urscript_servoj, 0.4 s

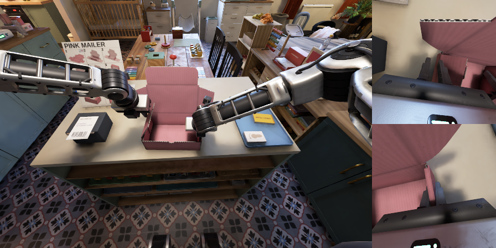R joints 92 19 -124 103 44 -62 109, 491 -68 27, 56 -2 -83, -4 -100 0, 9. L joints 104 39 -121 108 67 -57 76, 504 162 103, 43 -1 -90, -4 -100 0, 19. Torso joints 447. Base. Camera 117 -3 477, 66 -2 -75, -3 -100 0
servoj([1.6010, 0.3270, -2.1636, 1.7982, 0.7716, -1.0860, 1.8984]) # right
rq_move(234) # right
servoj([1.8156, 0.6786, -2.1179, 1.8859, 1.1636, -0.9885, 1.3307]) # left
rq_move(211) # left
set_torso([0.447])
set_base([0.000, 0.000, 0.0000])

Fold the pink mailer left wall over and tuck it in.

servoj([1.5912, 0.3212, -2.1687, 1.7885, 0.7638, -1.0825, 1.9031]) # right
rq_move(255) # right
servoj([1.7839, 0.6417, -2.1123, 1.8727, 1.1272, -0.9867, 1.3685]) # left
rq_move(115) # left
set_base([0.000, 0.000, 0.0001])
